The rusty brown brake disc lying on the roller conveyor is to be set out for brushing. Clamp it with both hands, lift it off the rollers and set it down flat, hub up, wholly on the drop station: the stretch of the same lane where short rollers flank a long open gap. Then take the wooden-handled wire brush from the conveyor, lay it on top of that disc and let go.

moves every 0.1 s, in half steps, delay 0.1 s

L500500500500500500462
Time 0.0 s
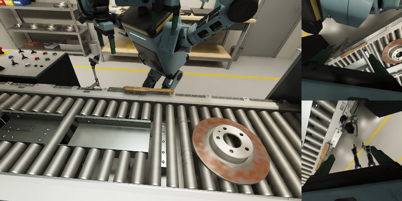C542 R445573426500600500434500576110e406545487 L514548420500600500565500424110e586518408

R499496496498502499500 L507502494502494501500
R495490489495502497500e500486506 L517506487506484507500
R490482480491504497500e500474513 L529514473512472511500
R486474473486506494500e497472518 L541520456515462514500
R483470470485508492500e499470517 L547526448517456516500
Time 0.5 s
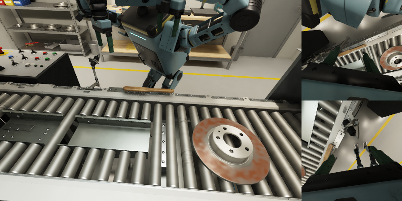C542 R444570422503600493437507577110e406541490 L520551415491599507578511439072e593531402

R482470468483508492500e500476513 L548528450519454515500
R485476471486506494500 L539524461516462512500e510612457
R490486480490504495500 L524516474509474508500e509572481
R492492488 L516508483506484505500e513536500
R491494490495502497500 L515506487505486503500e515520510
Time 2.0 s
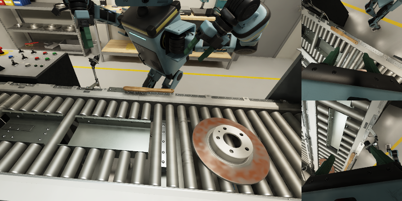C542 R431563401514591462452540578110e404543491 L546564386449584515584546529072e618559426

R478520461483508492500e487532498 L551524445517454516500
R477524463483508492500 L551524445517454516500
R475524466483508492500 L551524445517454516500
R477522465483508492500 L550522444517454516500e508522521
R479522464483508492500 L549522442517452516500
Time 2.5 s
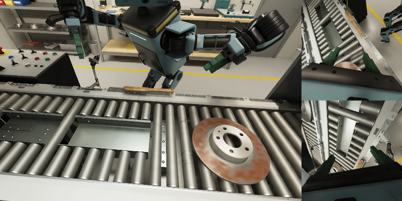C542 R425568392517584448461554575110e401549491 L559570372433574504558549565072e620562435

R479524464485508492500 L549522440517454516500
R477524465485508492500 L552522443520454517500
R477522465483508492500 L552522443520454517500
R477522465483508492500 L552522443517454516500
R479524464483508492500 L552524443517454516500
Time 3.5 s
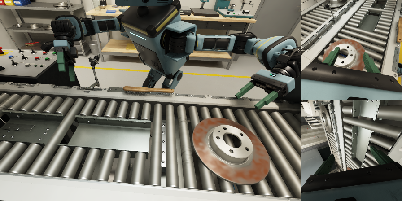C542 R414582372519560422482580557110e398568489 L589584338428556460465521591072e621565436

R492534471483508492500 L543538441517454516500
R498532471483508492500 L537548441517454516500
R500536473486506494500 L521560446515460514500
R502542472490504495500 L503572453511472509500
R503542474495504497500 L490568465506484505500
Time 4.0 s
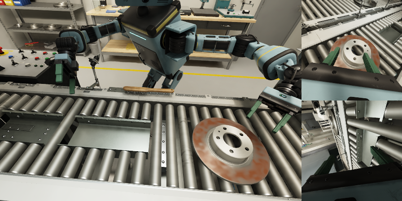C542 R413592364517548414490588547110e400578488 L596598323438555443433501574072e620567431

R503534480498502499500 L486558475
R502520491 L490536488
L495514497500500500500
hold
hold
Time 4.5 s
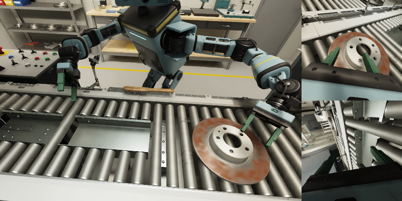C542 R414597361517547413491588546110e402581486 L594607320440554442431500572072e619570428

L494506493
L483514486
L470524477
L463530473
L462532470
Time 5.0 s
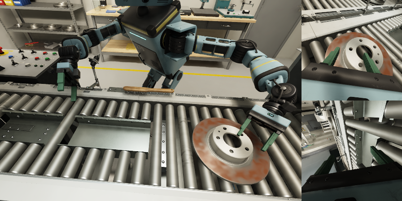C542 R414597361517547413491588546110e402581486 L590611316440554442431500572072e618571426

L466530468
L474524474
L480518483
R500500500 L486510489
L491506492
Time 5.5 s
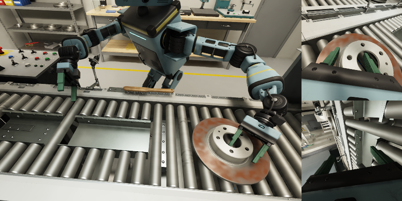C542 R414597361517547413491588546110e402581486 L582617310440554442431500572072e615573417

hold
hold
hold
L500500500500500500460
L500500500500500500460
L500500500500500500460
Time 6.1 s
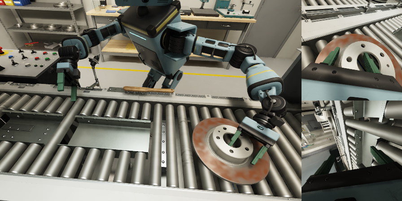C542 R414597361517547413491588546110e402581486 L581618309440554442431500572072e615573417

L502498499500500500460
L500496500501498502460
L498494499501498502490
L498494499499498502490
L498494499499496502490
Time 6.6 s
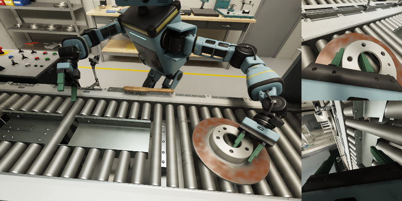C542 R414597361517547413491588546110e402581486 L582618309440556443431501573047e615573416

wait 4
L488494501
L474494504
L453494503
L438494504
L428494503
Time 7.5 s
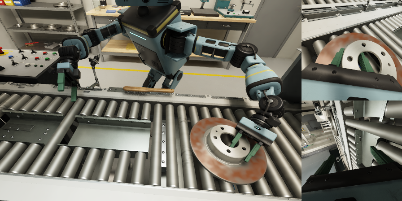C542 R414597361517547413491588546110e402581486 L576618310441556443431501572047e615571416

L420494503
L413492503
L409490504
L409490504
L410490506
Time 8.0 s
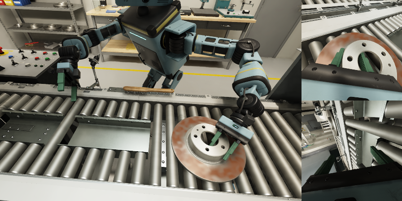C542 R414597361517547413491588546110e402581486 L559618311442557442430501572047e613566413

L410488506
L408488506
L410488506e473482466
L411488508
L427488507
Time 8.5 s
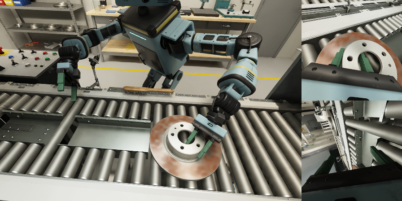C542 R414597361517547413491588546110e402581486 L537619312442557442430501572046e606557405

L445488506
L458488506
L458490506
L454490505
L447490505
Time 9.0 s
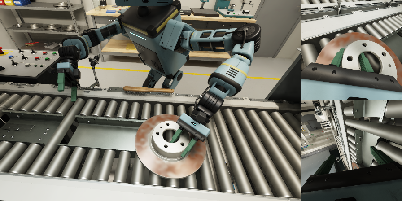C542 R414597361517547413491588546110e402581486 L523619313442557442430502571046e593544395

L447492505498502507500
L451492502
L442494502e465492479
L425496501e452494472
L413496503e439490470
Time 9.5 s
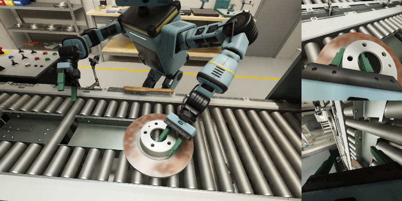C542 R414597361517547413491588546110e402581486 L509619314442557442430501571046e577535388

L411494503e436488475
L415494502
L415494502
L413496503
L414494505
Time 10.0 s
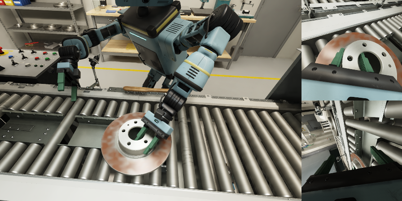C542 R414597361517547413491588546110e402581486 L487619315442557442430501571046e554530382

L416494504
L415492502e441506490
L411492503e451514489
L413494501e457518490
L413494501e453520491
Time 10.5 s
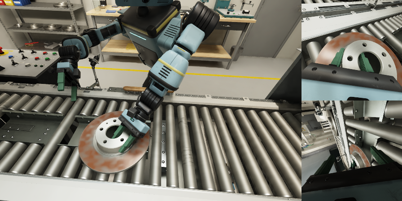C542 R414597361517547413491588546110e402581486 L467619317442557442430500571046e539530381

L412494499e453524491
L413494501e454526493
L417492502e461524495
L423492502e472528491
L434492503e487534485
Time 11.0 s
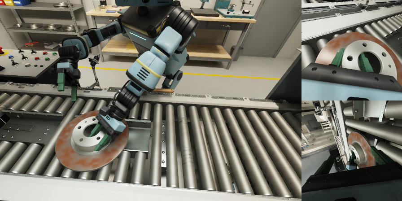C542 R414597361517547413491588546110e402581486 L443619318441557443430500572046e520534381

L451492502e503534482
L463492501e508532483
L471490500e509524487
L477490499e513524486
L481490499
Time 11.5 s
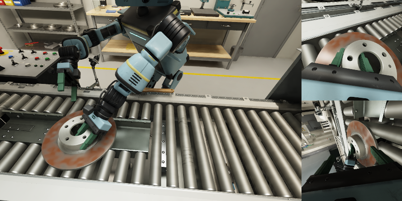C542 R414597361517547413491588546110e402581486 L434619319441558443430500572046e518538379

hold
hold
R500510500
R500522500
R498536501
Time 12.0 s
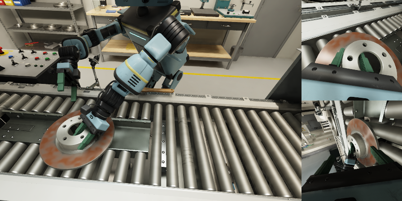C542 R414598361517547413491588546110e402581486 L432619319441557443431500572046e518539379

R496542499
R498546494
R502542487
R507532481
R506520479
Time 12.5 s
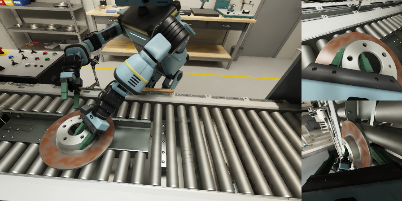C542 R414609359517547413491588546110e405587484 L432619319441557443431500572046e518539379

R504512484
R502512485
R504512484
R506512484
hold
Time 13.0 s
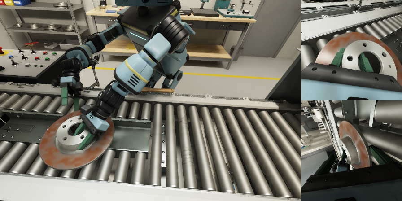C542 R414612357517549414491587548110e410587481 L432619319442557443430500571046e517539379

hold
hold
hold
hold
hold
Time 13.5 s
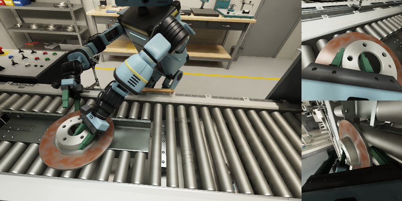C542 R415613355517547413491588546110e412588480 L432619319442557443430500572046e518539379

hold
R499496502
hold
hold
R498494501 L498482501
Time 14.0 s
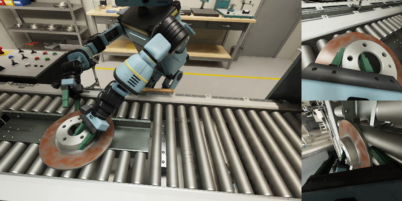C542 R415613355517547413491588546110e411588480 L432619319441557443430500572046e518539379

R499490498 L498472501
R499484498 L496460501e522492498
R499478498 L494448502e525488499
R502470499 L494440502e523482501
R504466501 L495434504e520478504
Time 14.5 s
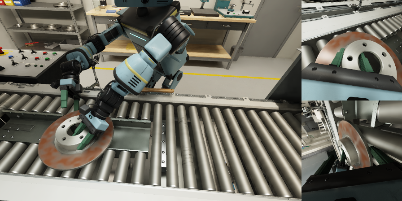C542 R414612354516548414491588547110e412587479 L432617318442559444431501572049e517537380

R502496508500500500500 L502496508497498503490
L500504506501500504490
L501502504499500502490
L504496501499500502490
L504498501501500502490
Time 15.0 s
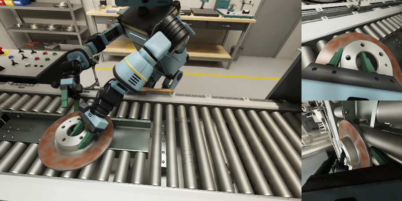C542 R414613355516548414491588548110e412587479 L432617319442558443430501572054e519538379

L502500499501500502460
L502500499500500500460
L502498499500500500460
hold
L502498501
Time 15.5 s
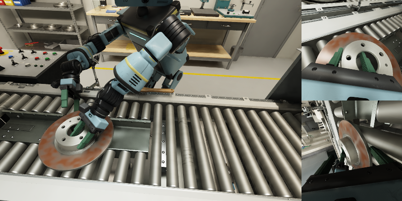C542 R414613355516548414491587548110e412587479 L432617319442558443430500572054e519539379

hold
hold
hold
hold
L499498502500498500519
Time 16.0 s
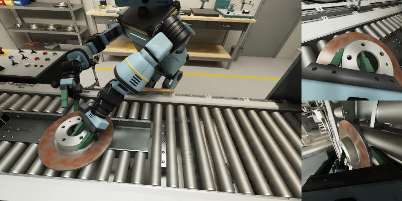C542 R414613355516548414491587548110e412587479 L432617319441559444431501573048e519539379

L497494503
hold
hold
L502500499
L500502500499500502500
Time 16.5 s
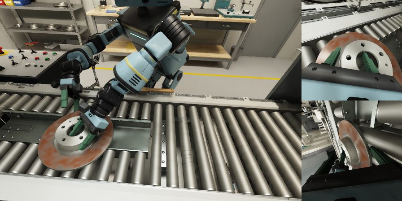C542 R414613355516548414491587548110e412587479 L432617319442558443430501572068e519538379

L499502498497500505500
L501502498497500505500
L501502498497500505500e519524486
L499500498497500503500
L502500499
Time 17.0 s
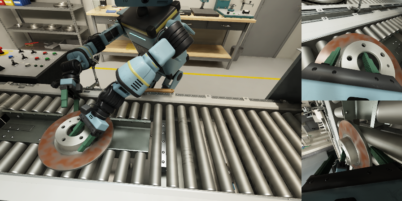C542 R414613355516549414491587548110e412587479 L432618318440555442430500572068e522543376

hold
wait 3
L503496503
hold
hold
hold
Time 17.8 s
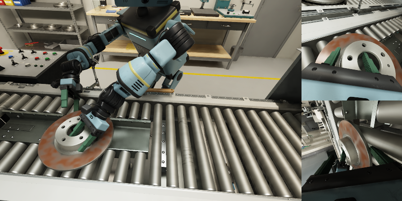C542 R414613355516548414491587548110e412587479 L432618318440555442430500572068e523543376

Le507506496
Le520518490
L501498502e523526487
Le525530486
Le525532486
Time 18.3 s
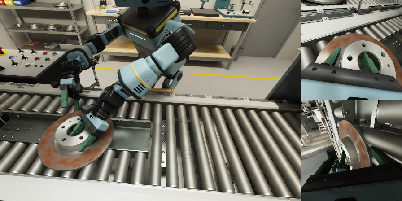C542 R414613355516548414491587548110e412587479 L432618318440555442430500572068e527548374

Le525536486
Le528540488
Le522532491
hold
hold
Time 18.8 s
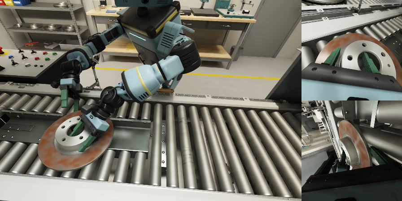C542 R414613355516548414491587548110e412587479 L432618318440555442430500572068e532556371

hold
L502498501500500500460
L502498501500500500460
L501498502500500500460
L502498499500500500460
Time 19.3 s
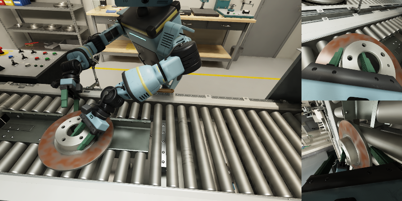C542 R414613355516548414491587548110e412587479 L432618318440555442431500572047e532556371

L500496500501498502490
L500496500499498502490
L500496500499498502490
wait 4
R501488502498500499500 L500494500
R501486504 L500490500
R502486501498500499500 L501488502
R502486499 L501484502
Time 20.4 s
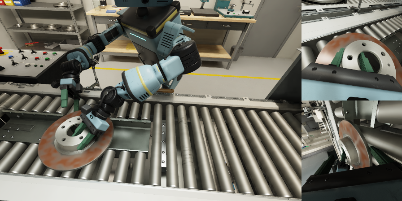C542 R414613355516548414491588547110e411587480 L432618318440556442430500572047e532555371

R504484499 L501482502
R504484499 L499478502
R506484500 L499476502
R507484502 L497474505497502503500
R505484503 L497472505
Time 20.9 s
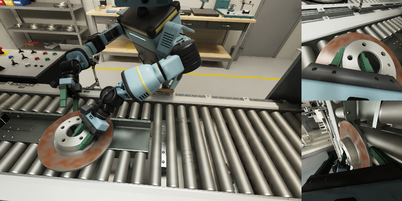C542 R414612354516548414491588547110e412587479 L432618318441556442430499571047e532554371

R505484503 L498468507
R505486503 L498466507
R505486503 L497464509
hold
R506488505
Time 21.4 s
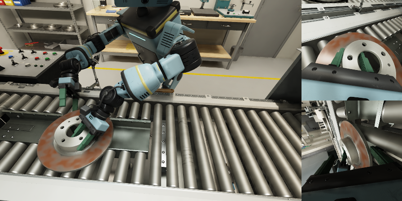C542 R413610354516548414491588547110e412586479 L433617317442558443429499571046e532553372

L495464510
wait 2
R506490505 L495460512
R506488505 L495456512
R506484505 L495450510
R507484504 L493448511e513494500
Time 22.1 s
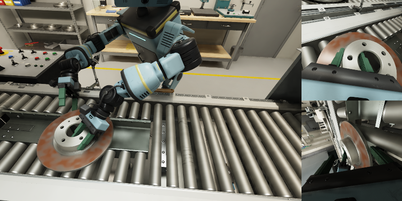C542 R413610354516548414491588547110e412585479 L433617318442558443430499571046e532552372

R507482504 L495446510
R507478502 L495444510
R507472502 L497428511
R507468504 L496424514
R508466506 L493430512
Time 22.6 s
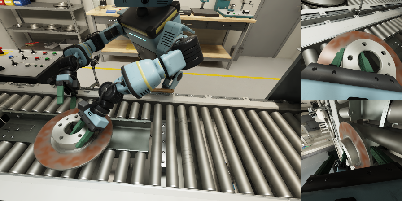C542 R413606353516548414491588547110e412583478 L433611318442558443430501572045e534549373

R510472505 L492440509
R509482503 L492448507
R509488503
L495460510
L495460510
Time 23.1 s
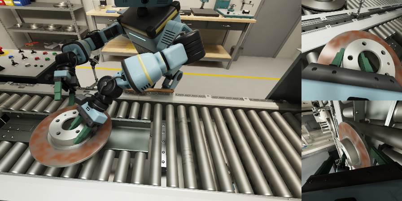C542 R413602353516548414490588547110e412581478 L433607318442558443431500572045e534547373

hold
R510486505 L495452510494498508500
R510478505 L498442513494496508500
R511472507 L505434517492492509500
R513472509 L511436524492488509500
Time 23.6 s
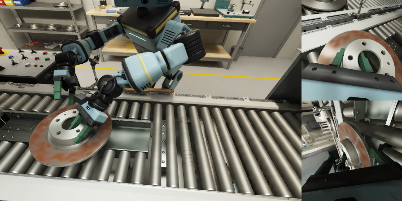C542 R413600353516548414490588547110e411580478 L434605318443558442429501570045e535545374

R514482511 L518446526494484508500
R513490509 L521456527494482508500e518504497
R513494509 L521462529495480510500e516506497
R513494509 L521462529495482510500e513498500
R513500509 L521466527494484508500e507494502
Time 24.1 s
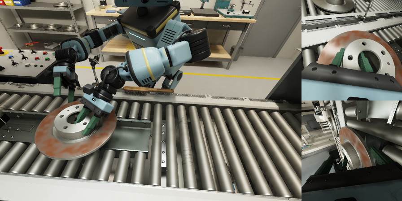C542 R413598354516548414490588547110e409579480 L441602323453558433419501559045e540545374

R513502509 L518470526494484508500
R512514507 L515482523494486508500
R512522505 L510488520494488508500
R512528505 L505494515493490506500
R511528507 L500496515
